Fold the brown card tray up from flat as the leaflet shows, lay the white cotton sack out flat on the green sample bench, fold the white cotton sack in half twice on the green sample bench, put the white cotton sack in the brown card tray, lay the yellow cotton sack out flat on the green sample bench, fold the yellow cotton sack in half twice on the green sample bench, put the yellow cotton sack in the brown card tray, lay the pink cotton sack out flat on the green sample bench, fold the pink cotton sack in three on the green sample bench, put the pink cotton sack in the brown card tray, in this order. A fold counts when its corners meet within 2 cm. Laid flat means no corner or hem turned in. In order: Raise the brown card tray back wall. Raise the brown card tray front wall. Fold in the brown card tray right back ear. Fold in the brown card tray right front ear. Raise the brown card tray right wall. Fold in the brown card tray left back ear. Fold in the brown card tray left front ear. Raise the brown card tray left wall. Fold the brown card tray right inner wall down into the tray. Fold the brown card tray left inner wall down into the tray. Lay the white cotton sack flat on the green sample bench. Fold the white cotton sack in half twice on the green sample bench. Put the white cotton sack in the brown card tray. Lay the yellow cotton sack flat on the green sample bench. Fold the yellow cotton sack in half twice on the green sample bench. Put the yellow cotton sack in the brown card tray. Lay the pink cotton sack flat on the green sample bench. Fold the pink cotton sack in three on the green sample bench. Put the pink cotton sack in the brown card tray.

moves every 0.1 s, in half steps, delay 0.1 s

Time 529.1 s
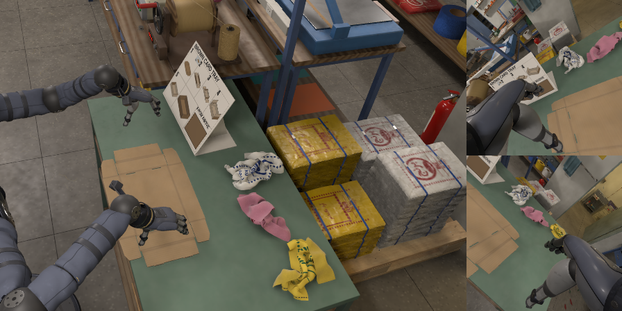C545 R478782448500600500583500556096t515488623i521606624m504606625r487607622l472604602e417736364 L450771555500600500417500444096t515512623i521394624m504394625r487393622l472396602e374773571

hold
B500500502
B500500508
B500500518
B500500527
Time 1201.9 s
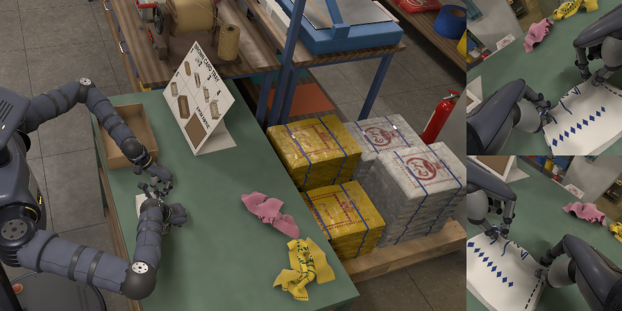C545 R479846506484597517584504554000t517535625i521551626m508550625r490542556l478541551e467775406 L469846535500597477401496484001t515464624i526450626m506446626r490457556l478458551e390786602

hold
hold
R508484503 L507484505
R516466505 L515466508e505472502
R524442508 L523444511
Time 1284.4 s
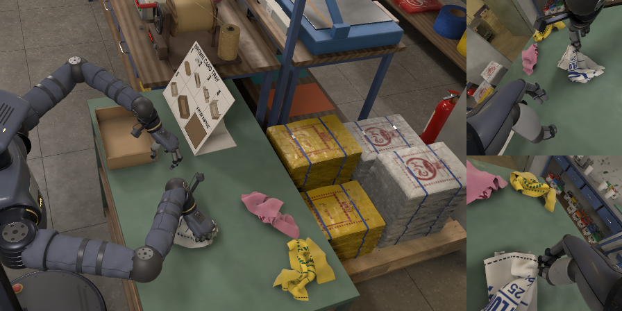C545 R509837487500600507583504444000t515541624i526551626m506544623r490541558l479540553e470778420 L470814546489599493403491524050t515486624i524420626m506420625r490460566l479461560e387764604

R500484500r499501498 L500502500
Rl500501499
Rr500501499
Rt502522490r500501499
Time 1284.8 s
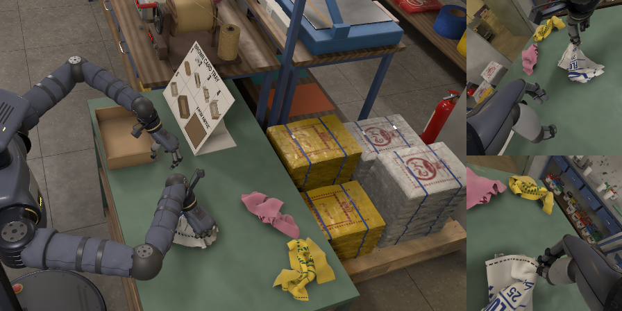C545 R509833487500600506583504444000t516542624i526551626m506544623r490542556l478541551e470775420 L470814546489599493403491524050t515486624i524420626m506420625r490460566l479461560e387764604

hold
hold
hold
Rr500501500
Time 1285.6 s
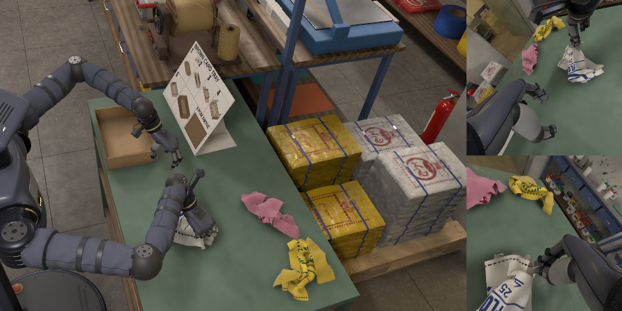C545 R509833487500600506583504444000t516542624i526551626m506544623r490543556l478542551e470775420 L470814546489599493403491524050t515486624i524420626m506420625r490460566l479461560e387764604

hold
hold
R490478503500494500500 L485492514499502498500
R480456506501490497500 L466484535501506497500
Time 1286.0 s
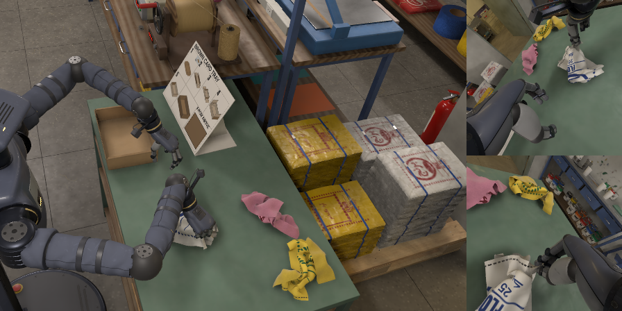C545 R509833487500600506583504444000t516543624i527551626m506544623r490543556l478542551e470775420 L470814546489599493403491524050t515486624i524420626m506420625r490460566l479461560e387764604

R469430509501484497500 L445474555500508496500
R461414511501480497500 L432468569497510495500
R458406510501478497500e495450485 L427466573497512495500e401504530
R458406510501476497500e491448487 L427466573498512496500e401506526
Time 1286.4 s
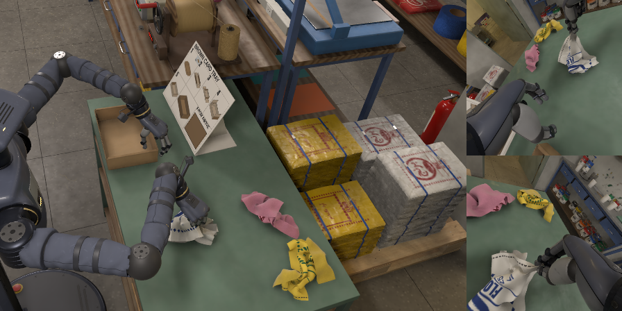C545 R502817489501600507589502455000t516543624i527551626m506544623r490543556l478542551e469769417 L458808559493599493405495530050t515486624i524420626m506420625r490460566l479461560e373765611

R460406509501476497500e490452489 L427466573498510496500e402508519
R461406511501478497500e491456496 L431468571498510496500
R457406513500478500500e487442496 L441472561498510496500
R455408516501478502500e481432498 L455480548499508498500
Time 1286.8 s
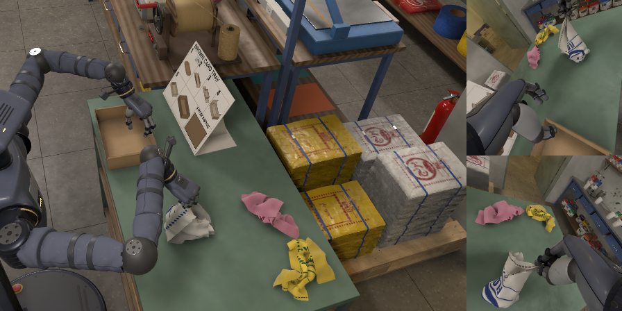C545 R494799491502600508595500470000t516543624i527551626m506544623r490543556l478542551e467758414 L444802573496600492407499537050t515486624i524420626m506420625r490460566l479461560e351767615

R452408520500478504500e477426503 L475490526
R450410521499478507500e475430508 L493496508500502500500
R450410521499480507500e476438510
R449410524502480508500e470436511 L502500499
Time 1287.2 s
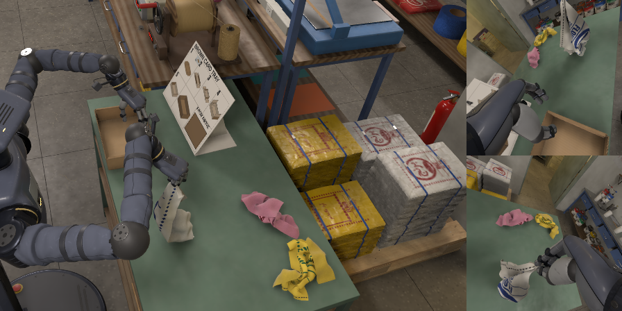C545 R482777496498600508599503488000t516543624i527551626m506544623r490543556l478542551e463743415 L438799579497600492409500541050t515486624i524420626m506420625r490460566l479461560e344768615

R447408525502480508500e469440514
R447408523499480507500e472448519
R447408523499478507500e464442518
R449410524501478506500e463446519
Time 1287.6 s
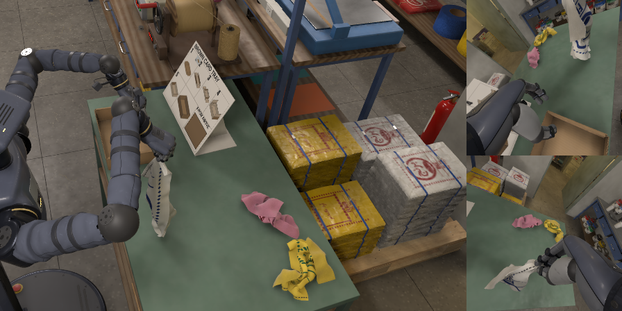C545 R470757501491599507600509503000t516543624i527551626m506544623r490543556l478542551e456730418 L438799579496600492409500540050t515486624i524420626m506420625r490460566l479461560e344768615

R451414523501480506500e468456525
R456428524501484506500e464456523
R478468531501490502500e475468522
R500512536502496495500e494492523
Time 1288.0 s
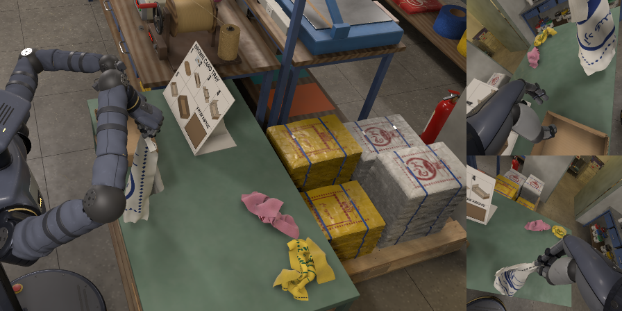C545 R460740507486599506598513517000t516543624i527551626m506544623r490543556l478542551e448719423 L438799579496600492409500540050t515486624i524420626m506420625r490460566l479461560e344768615

R517544538501502493500e509510522
R526558538503506492500e513516525
R527564540503506492500e515516526
R524562539502506490500
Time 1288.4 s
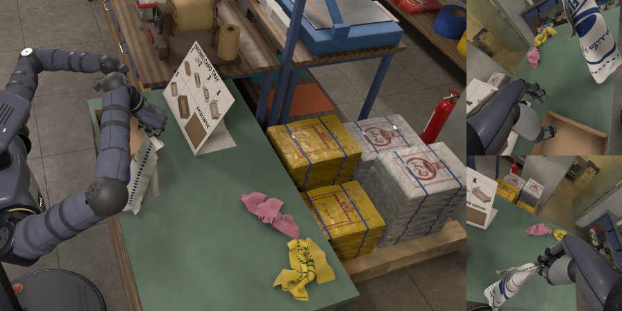C545 R464750515492599507599507515000t516543624i527551626m506544623r490543556l478542551e449719429 L438799579496600492409500540050t515486624i524420626m506420625r490460566l479461560e344768615

R523562540502506490500
R524562539503506492500
R532562536502506495500
R536562531501506497500
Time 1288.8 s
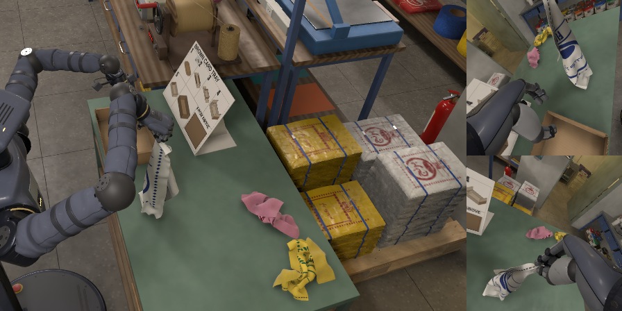C545 R470763524498600508599501511000t516543624i527551626m506544623r490543556l478542551e452724436 L438799579496600492409500540050t515486624i524420626m506420625r490460566l479461560e344768615

R539562527501508497500
R540562527501508497500
R539562527502508499500
R538564526500508500500
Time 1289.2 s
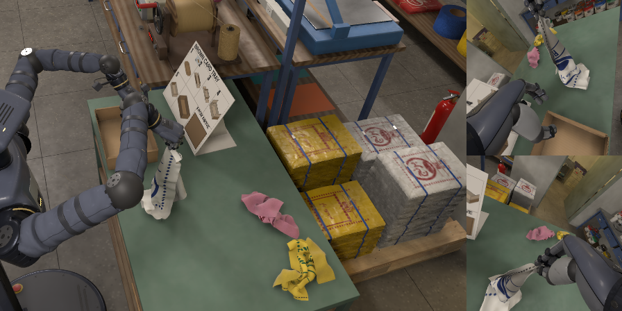C545 R479777530500600508600500505000t516543624i527551626m506544623r490543556l478542551e456730443 L438799579496600492409500540050t515486624i524420626m506420625r490460566l479461560e344768615

R540564525500506500500
R540560525502506499500
R531548520502506499500
R521534514500504500500
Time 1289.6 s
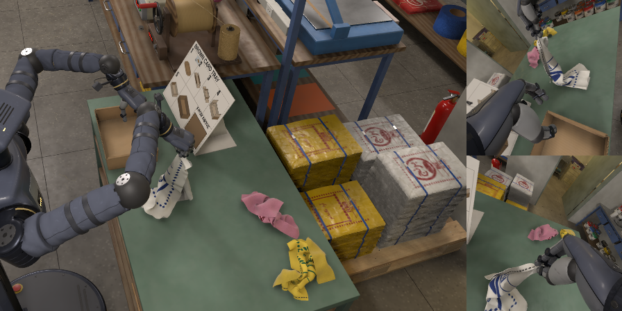C545 R487791536500600509600500500000t516543624i527551626m506544623r490543556l478542551e459738449 L438799579496600492409500540050t515486624i524420626m506420625r490460566l479461560e344768615

R511516508
hold
R500500500501502497500
R499500498
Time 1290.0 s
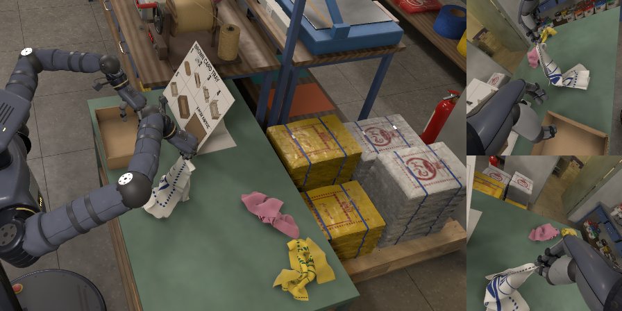C545 R489794537500600508600500499000t516543624i527551626m506544623r490543556l478542551e459742452 L438799579496600492409500540050t515486624i524420626m506420625r490460566l479461560e344768615

R499500498500500500500
hold
hold
R500498500
hold
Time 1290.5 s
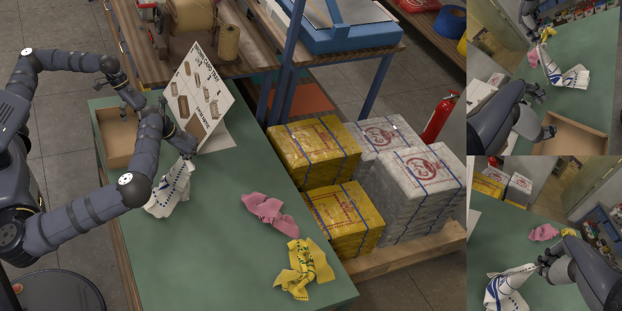C545 R489794537500600508600500499000t516543624i527551626m506544623r490543556l478542551e459742452 L438799579496600492409500540050t515486624i524420626m506420625r490460566l479461560e344768615

hold
hold
hold
hold
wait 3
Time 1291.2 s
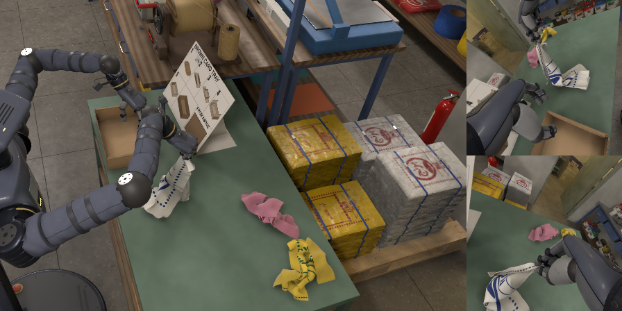C545 R489794537500600508600500499000t516543624i527551626m506544623r490543556l478542551e459742452 L438799579496600492409500540050t515486624i524420626m506420625r490460566l479461560e344768615

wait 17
R502500499 L502500499t500499500i500501500m500501500
R510500502 L513506498494494501500t500497500
R521502503 L529514494487486502500t501490499i499505499m500505499r500500498l500500499
R534502505500498500500 L546524494481478503500t500498500i500501500m500501500r499500500l500499500
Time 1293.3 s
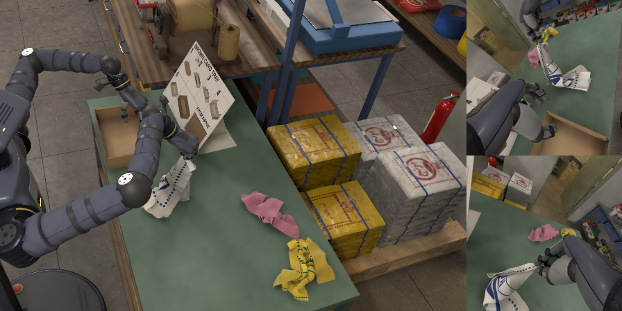C545 R491794537500600509600500498000t516543624i527551626m506544623r490543556l478542551e459742452 L440800579496599488407501537048t515484624i524421626m506421625r490460566l479461560e345768615

R542504508 L559532492475474504500t500491499i499505499m500505499r500500499l500500499
R545504509500498500500 L564534490472470503500t499501500i500502500m500502500r500500501l500500501
R545502509e497508513 L564534490472470503500t500495500i500503500m500503500r500500499l501500500
R544500507502498499500 L563532491474470502500t500504501i500500501m500500501r500500501
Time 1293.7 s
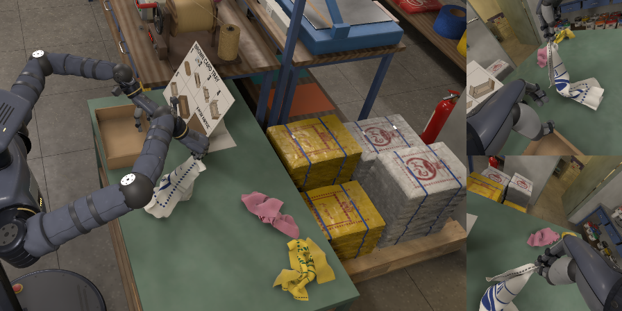C545 R500795539500600508600500500000t516543624i527551626m506544623r490543556l478542551e460745454 L453806576497595469402503518037t515478624i523426625m506426625r490460566l478461559e352769615

R544500507 L562532489473470500500
R547502508500498500500 L562532489471470501500
R545502509 L560534490472470503500
R535502507 L548528493479476502500
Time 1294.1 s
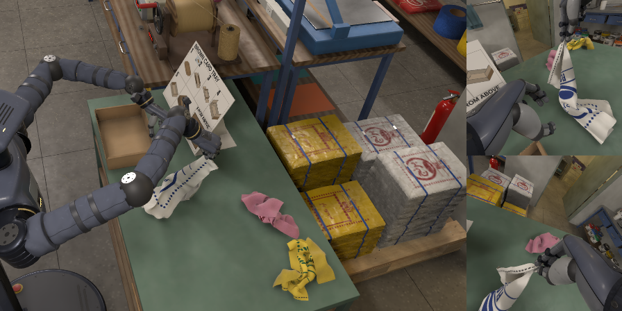C545 R510795541500600509600500501000t516543624i527551626m506544623r490543556l478542551e460748458 L467813573504587450400502495040t515480624i523426626m506426626r490460566l479461559e361773614

R524500503e496506509 L533520494485484501500e522500495
R513498500501498497500 L516508496493490499500e514498497
Le502496499
L499498498
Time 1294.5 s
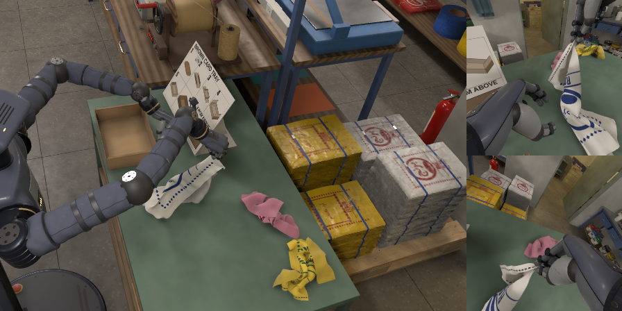C545 R514795542500600509600500502000t516543624i527551626m506544623r490543556l478542551e459750461 L473817572509582443401500484040t515481624i523426626m506426626r490460566l479461559e366774613

L500498500
hold
hold
hold
